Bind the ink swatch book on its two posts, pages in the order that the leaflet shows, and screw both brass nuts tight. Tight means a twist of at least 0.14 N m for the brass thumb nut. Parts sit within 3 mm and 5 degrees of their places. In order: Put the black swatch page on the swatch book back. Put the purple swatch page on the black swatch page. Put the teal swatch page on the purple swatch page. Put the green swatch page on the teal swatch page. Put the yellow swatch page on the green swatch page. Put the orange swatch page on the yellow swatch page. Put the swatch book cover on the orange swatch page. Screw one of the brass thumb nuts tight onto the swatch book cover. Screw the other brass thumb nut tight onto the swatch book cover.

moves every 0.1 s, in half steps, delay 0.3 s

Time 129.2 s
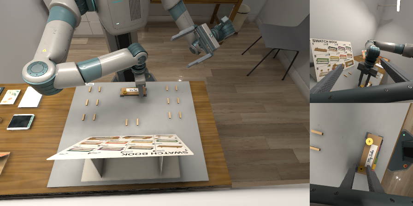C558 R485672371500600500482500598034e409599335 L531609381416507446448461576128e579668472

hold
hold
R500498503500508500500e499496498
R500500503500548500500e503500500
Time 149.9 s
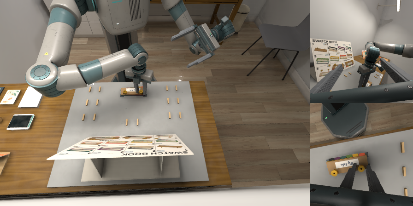C558 R486673372500600500598500482033e409603335 L531609381416507446448461576128e579668472

R498498501500352500500e503478498
R498498501500350500500
R498498501500350500500
R498498501500350500500
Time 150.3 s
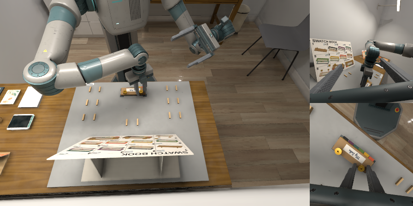C558 R486673371500600500572500569033e410599335 L531609381416507446448461576128e579668472

R498498501500376500500
R498498501500420500500
hold
hold
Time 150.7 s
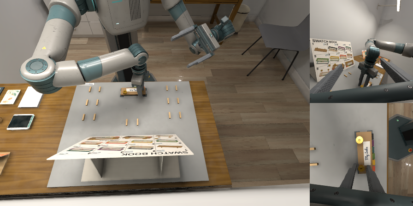C558 R486673371500600500507500600033e410596335 L531609381416507446448461576128e579668472

hold
hold
R498498501500500500481
hold
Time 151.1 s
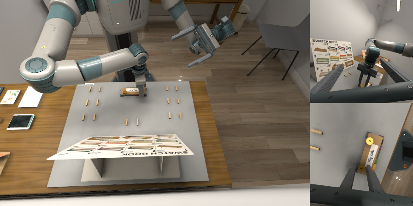C558 R486673371500600500482500598033e410595334 L531609381416507446448461576128e579668472

hold
hold
R498498501500508500500
R500498503500548500500
R500500503500592500490e500506500
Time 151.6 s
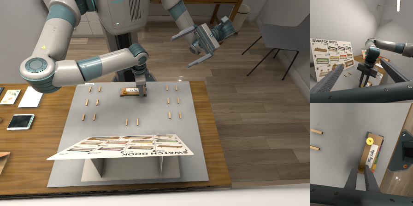C558 R485673371500600500482500598020e410595334 L531609381416507446448461576128e579668472

R500502503500628500500
R500502503500642500500
R500502503500648500500
R500504503500650500500
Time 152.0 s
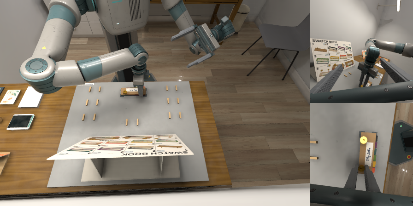C558 R486673371500600500512500599020e410596334 L531609381416507446448461576128e579668472

R498502501500650500500
R498502501500650500500
R498502501500650500500
R498502501498650501500e500522503
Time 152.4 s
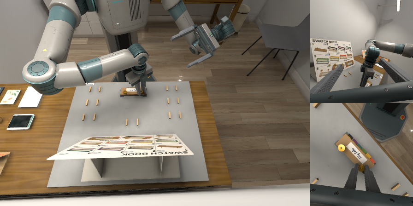C558 R486673372500600500581500558020e410599335 L531609381416507446448461576128e579668472

R500502503498650501500
R500502503498650501500
R500502503500650500500
R500502503499650498500
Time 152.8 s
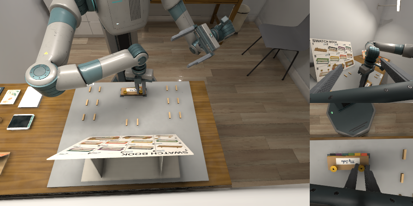C558 R486673372500600500597500478020e409603335 L531609381416507446448461576128e579668472

R500502503499650498500e495524504
R500502503499650498500
R500502503499648498500
R498502504500648500500
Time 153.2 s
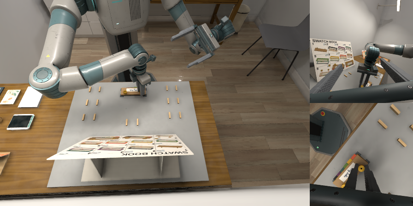C558 R486673372499600500548500412020e409606336 L531609381416507446448461576128e579668472

R500502503500650500500
R500502503500650500500
R500502503500650500500
R500502503500650500500e500528507
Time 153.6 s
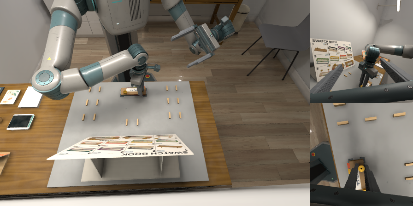C558 R486673372500600500466500406020e409610337 L531609381416507446448461576128e579668472

R498502504500650500500
R500502503498650501500
R500502503498650501500
R500502503500642500500
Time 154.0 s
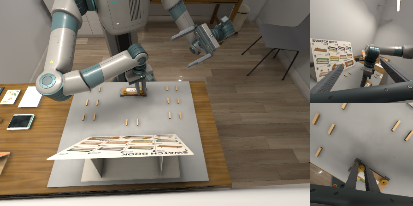C558 R486673372500600500404500473020e409616338 L531609381416507446448461576128e579668472

R500502503500602500500
R500502503500558500500
hold
hold
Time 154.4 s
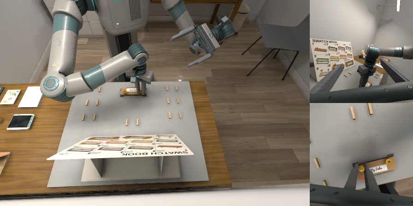C558 R486673371500600500410500543020e409620339 L531609381416507446448461576128e579668472

hold
hold
R498502504500498500514
R498502504500498500513
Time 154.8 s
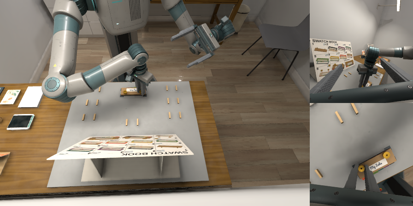C558 R486673371499600500418500557020e409622340 L531609381416507446448461576128e579668472

hold
hold
R498498501500474500500
R500496500500430500500e497478492
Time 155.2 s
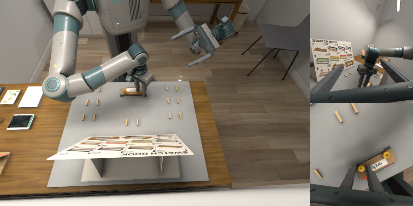C558 R486673372499600500418500557033e409622340 L531609381416507446448461576128e579668472

R500494500500388500500
R499494498500364500500
R500496500502354499500
R498498501502350499500
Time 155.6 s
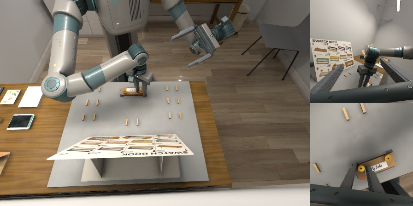C558 R486673372499600500408500539033e409621340 L531609381416507446448461576128e579668472

R498498501502350499500
R498498501500350500500
R498498501500350500500e498468491
R498498501500350500500
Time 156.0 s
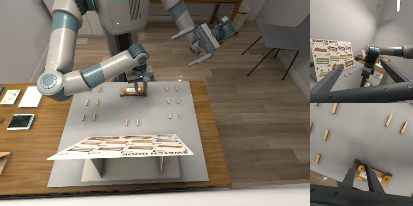C558 R486673372500600500409500459033e409616338 L531609381416507446448461576128e579668472

R497498502500350500500
R497498502500352500500
R498498501502352499500
R498498501502350499500
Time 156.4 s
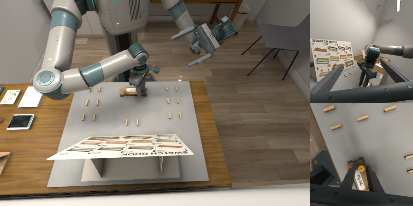C558 R486673372500600500470500404033e409611337 L531609381416507446448461576128e579668472

R500498500500350500500
R501498502500350500500e504472495
R500498503500350500500
R498498501501350502500
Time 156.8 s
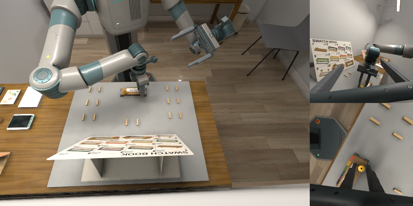C558 R486673372500600500552500414033e409607336 L531609381416507446448461576128e579668472

R498500501501350502500
R500498500500350500500
R498500501500352500500
R498500501500352500500
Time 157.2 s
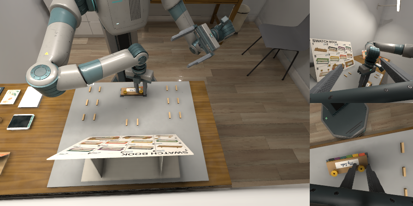C558 R486673372500600500598500482033e409603335 L531609381416507446448461576128e579668472

R498498501500350500500e506476498
R498498501500350500500
R498498501500350500500
R498498501500350500500
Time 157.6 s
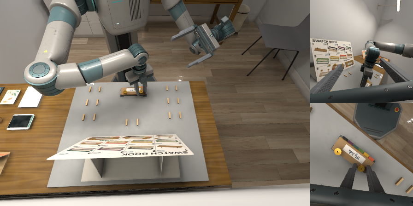C558 R486673372500600500579500561033e410600335 L531609381416507446448461576128e579668472

R498498501500376500500
R498498501500420500500
hold
hold
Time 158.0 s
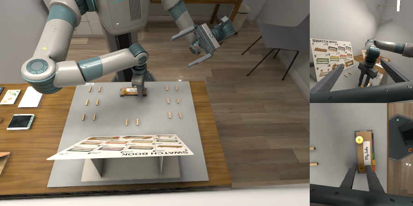C558 R486673372500600500507500600033e410596335 L531609381416507446448461576128e579668472

hold
hold
R498498501500500500480
hold
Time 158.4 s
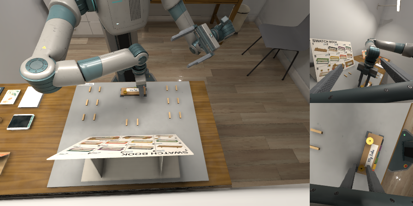C558 R486673371500600500482500598033e410595334 L531609381416507446448461576128e579668472

hold
hold
R498498501500508500500
R500500503500548500500
R500500503500594500490e497510500
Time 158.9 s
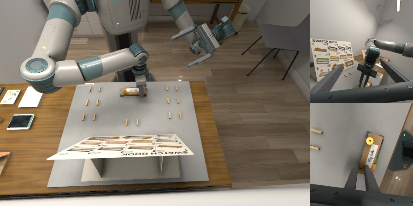C558 R486673371500600500482500598020e410595334 L531609381416507446448461576128e579668472

R500502503500628500500
R498502504500644500500
R498504504500648500500
R498506504500650500500
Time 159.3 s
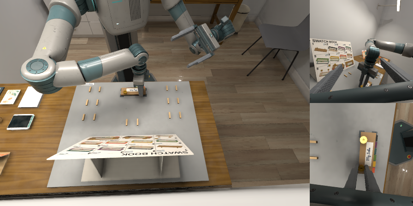C558 R486673371500600500512500599020e410596335 L531609381416507446448461576128e579668472

R498506504500650500500e497522502
R498504504500650500500
R498504504500650500500
R498504504500650500500
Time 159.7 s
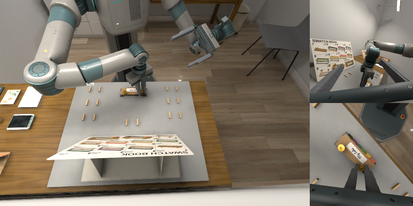C558 R486673371500600500582501558020e410599335 L531609381416507446448461576128e579668472

R498504504499650498500
R498506504499650498500
R498506504499650498500
R498506504499652498500e496528505
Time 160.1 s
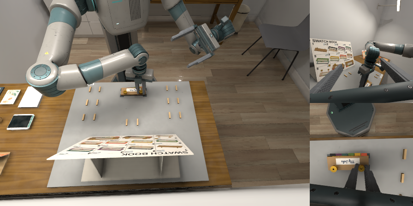C558 R486673372499600500597501477020e410602335 L531609381416507446448461576128e579668472

R498506504500652500500
R498506504500648500500
R498506504500626500500
R498506504500604500500
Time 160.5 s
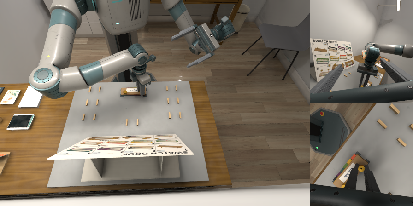C558 R486673372500600500547500412020e409607336 L531609381416507446448461576128e579668472

R498506504500586500500
R498506504499580498500
R498506504499578498500
R498506504500576500500
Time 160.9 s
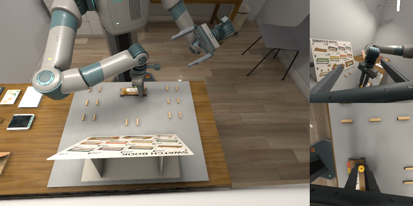C558 R486673372499600500479500402020e409611337 L531609381416507446448461576128e579668472

R498506504500576500500e500514503
R500506503500576500500
R500506503500578500500
R500506503500578500500
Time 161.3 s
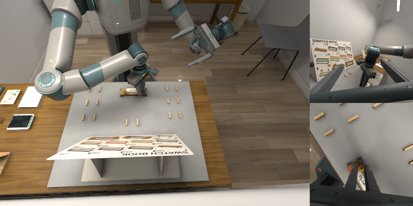C558 R486673372500600500436500423020e409614338 L531609381416507446448461576128e579668472

R500504503500578500500
R500504503500572500500
R498502504500552500500
R500502503500530500500
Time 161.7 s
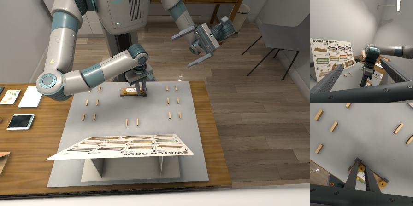C558 R486673372500600500412499452021e409615338 L531609381416507446448461576128e579668472

hold
hold
hold
hold
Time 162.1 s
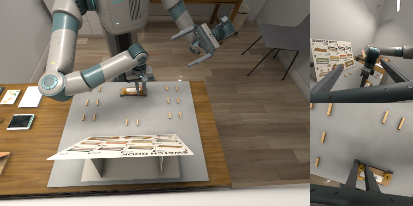C558 R486674372499600500403499478020e409617339 L531609381416507446448461576128e579668472

R501502502500528500500
R501502502500554500500e499498498
R500502500499552498500
R500502500500532500500
hold
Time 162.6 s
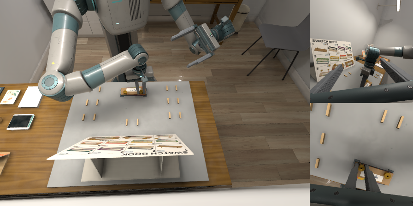C558 R486674372499600500402499481020e409618339 L531609381416507446448461576128e579668472

hold
hold
hold
R500502500500502500525
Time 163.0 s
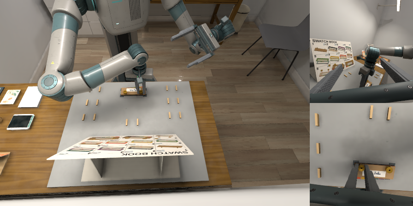C558 R486674372500600500400500503020e409617338 L531609381416507446448461576128e579668472

hold
hold
hold
R498490501
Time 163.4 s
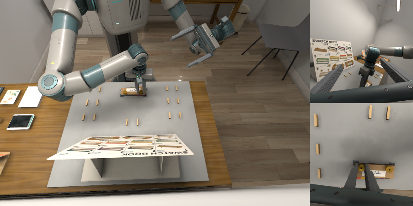C558 R486674372500600500400500505037e409617338 L531609381416507446448461576128e579668472

R498468501
R500440500496494498500e508446487
R502414499491490494500e505412479
R503400498485480489500e503402480
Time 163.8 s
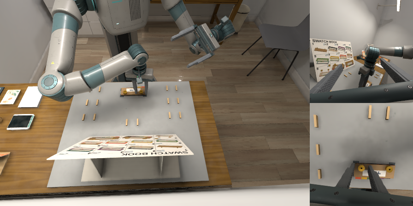C558 R486673372500600500400500505044e409617338 L531609381416507446448461576128e579668472

R504390495477470482500e494408485
R504392495473464477500
R504404495475466476500
R503428498481474481500
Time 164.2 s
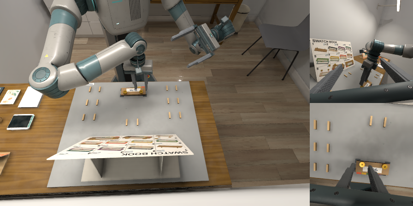C558 R487658371505600493400505496044e410602335 L531609381416507446448461576128e579668472

R502458499
R500482500495492496500
hold
hold
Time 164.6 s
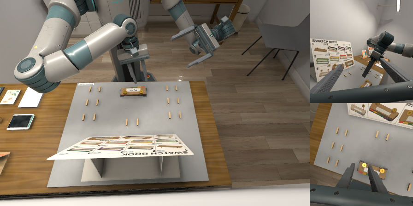C558 R487645370518597483403514479044e407595334 L531609381416507446448461576128e579668472

hold
hold
hold
hold
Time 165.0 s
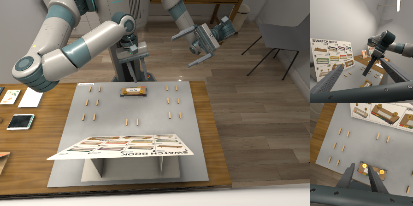C558 R487644370519597483404515477044e406594334 L531609381416507446448461576128e579668472

hold
hold
hold
hold
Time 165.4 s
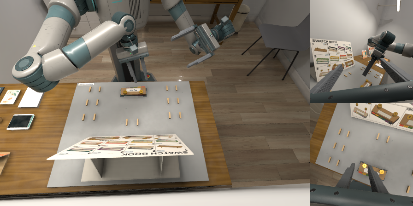C558 R487644370519597483404515477044e407594334 L531609381416507446448461576128e579668472

hold
hold
hold
hold
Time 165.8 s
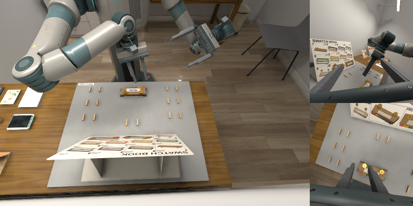C558 R487644370519597483404515477044e407594334 L531609381416507446448461576128e579668472

done
